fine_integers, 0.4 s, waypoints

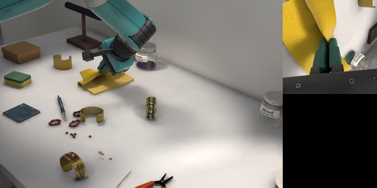R 782 7 52, 2 67 -74, 2 74 67, 4. Camera 41 -900 583, 62 63 -47, 72 -69 3
78157,667,5154,434,29167,11261,430

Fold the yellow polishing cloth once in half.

78195,238,4619,445,28902,12008,571
